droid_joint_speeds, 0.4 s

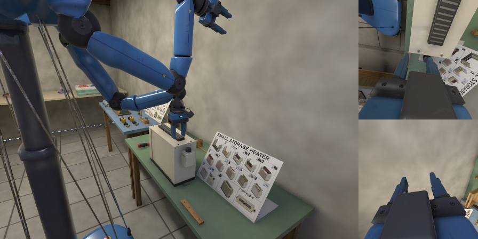R joints 0 54 123 0 -109 90, 655 -216 838, 93 0 -36, -36 0 -93, 60. L joints -40 28 79 0 -106 130, 480 -114 314, 1 0 -100, 100 0 1, 48. Torso joints 843. Base. Camera 16 -895 708, 49 81 -32, 86 -51 0

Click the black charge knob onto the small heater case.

[0.00, 0.00, 0.00, 0.00, 0.00, 0.00, 0.36, 0.00, -0.09, 0.21, 0.00, -0.12, 0.00, 0.49, 0.000, 0.000, 0.000, 0.000]
